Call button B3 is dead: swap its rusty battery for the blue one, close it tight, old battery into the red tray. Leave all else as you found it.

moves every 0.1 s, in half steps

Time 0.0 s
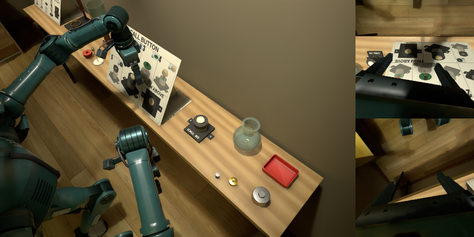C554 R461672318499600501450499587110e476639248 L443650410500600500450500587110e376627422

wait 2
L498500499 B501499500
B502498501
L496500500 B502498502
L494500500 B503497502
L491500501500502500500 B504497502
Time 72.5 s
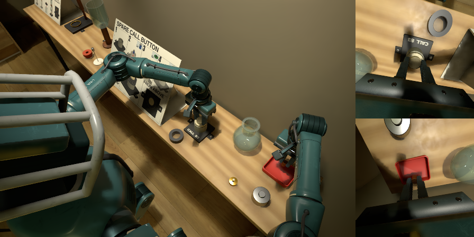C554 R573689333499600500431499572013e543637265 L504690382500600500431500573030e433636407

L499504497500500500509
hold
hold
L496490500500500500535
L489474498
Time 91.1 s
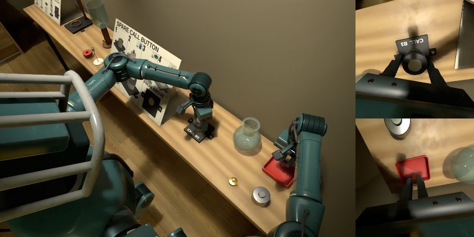C554 R573689333499600500431499572013e543637265 L504694382500600500458500591067e433637407

L500500500500388500500
L500498500500388500500
L500500500498386499500e499498502
L500500500498386499500
L500500500500386500500
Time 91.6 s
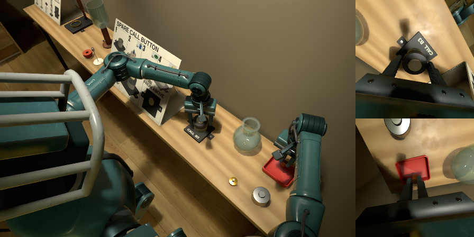C554 R573689333499600500431499572013e543637265 L504694382500600500401500511067e433637407

L498502499500386500500e502500501
L500500500500386500500
L500500500500386500500
L500502500500394500500e499498502
L500500500500432500500
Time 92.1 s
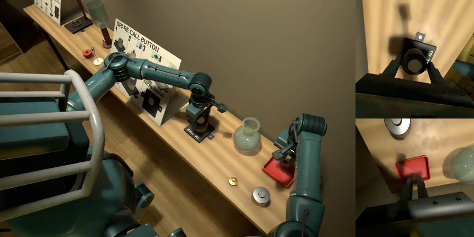C554 R573689333499600500431499572013e543637265 L504694382500600500435500424067e433637407

L500498500500474500500
hold
hold
L498502499500500500481
hold
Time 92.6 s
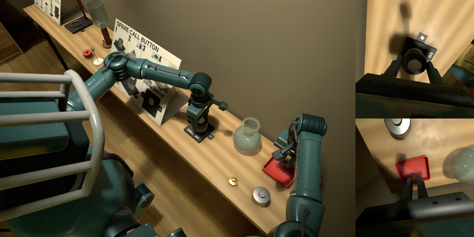C554 R573689333499600500431499572013e543637265 L504694382500600500439500420059e433637407

L500500500
L499500497500502500500
L499500497500510500500
L498500499500546500500
L498500499500586500500
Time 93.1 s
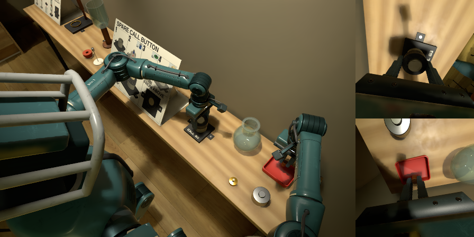C554 R573689333499600500431499572013e543637265 L504694382500600500424500435058e433637407

L498500499500608500500e499500502
L498500499500612500500
L498500499500612500500
L498500499500612500500e502498501
L499500497500612500500
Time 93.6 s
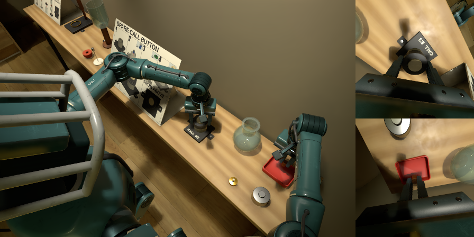C554 R573689333499600500431499572013e543637265 L504694382500600500404500528058e433637407

L499500497500614500500
L499500497500614500500
L498500499500614500500e502498501
L498500499502614501500
L498500499502614501500
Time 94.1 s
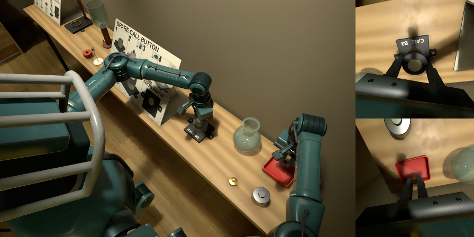C554 R573689333499600500431499572013e543637265 L504694382500600500473500596058e433637407

L498500499502612501500e499498502
L498500499501614498500
L498500499501614498500
L500500500503612499500e502498501
L500500500503612499500
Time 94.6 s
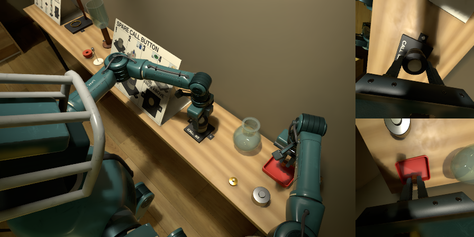C554 R573689333499600500431499572013e543637265 L504694382500600500567500574058e433637407

L499500502503614499500
L497498501503612499500e499496502
L497498501501612498500
L500498500501610498500
L500498500501610498500e499498502
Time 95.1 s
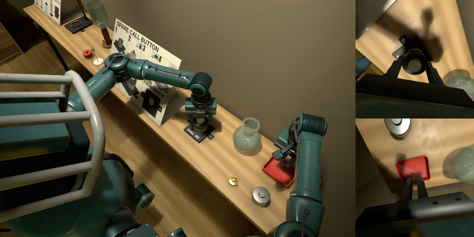C554 R573689333499600500431499572013e543637265 L504694382500600500598500483058e433638407

L500498500501612498500
L500500500501612498500
L500498500501612498500e498498503
L500498500499612497500
L500498500499610497500
